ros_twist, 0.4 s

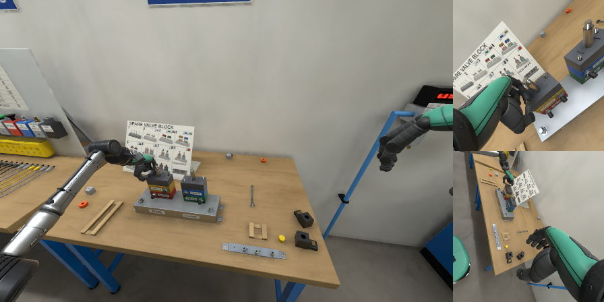R 269 -331 445, -1 0 -100, 87 50 -1, 62, tips 15 8 124, 21 85 125, 4 85 125, -13 85 122, -28 88 109. L 656 248 161, -1 0 -100, -92 40 1, 3, tips 17 -35 106, 19 -60 109, 7 -45 63, -10 -42 56, -22 -41 51. Base. Camera 115 -11 601, 85 -10 -52, -11 -99 1

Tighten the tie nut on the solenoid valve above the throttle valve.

right_twist: {linear: {x: 0.000, y: 0.000, z: 0.000}, angular: {x: 0.00, y: 0.00, z: 0.00}}
right_gripper: {position: 0.062}
right_thumb: {thumb_x: 0.000, thumb_y: 0.000, thumb_z: 0.000}
right_index: {index_x: 0.000, index_y: 0.000, index_z: 0.000}
right_middle: {middle_x: 0.000, middle_y: 0.000, middle_z: 0.000}
right_ring: {ring_x: 0.000, ring_y: 0.000, ring_z: 0.000}
right_little: {little_x: 0.000, little_y: 0.000, little_z: 0.000}
left_twist: {linear: {x: -0.003, y: 0.000, z: -0.002}, angular: {x: 0.00, y: 0.01, z: 2.06}}
left_gripper: {position: 0.008}
left_thumb: {thumb_x: 0.002, thumb_y: 0.001, thumb_z: 0.002}
left_index: {index_x: -0.003, index_y: -0.008, index_z: -0.001}
left_middle: {middle_x: 0.000, middle_y: 0.001, middle_z: 0.027}
left_ring: {ring_x: 0.001, ring_y: 0.002, ring_z: 0.026}
left_little: {little_x: 0.000, little_y: 0.005, little_z: 0.019}
cmd_vel: {linear: {x: 0.000, y: 0.000}, angular: {z: -0.002}}
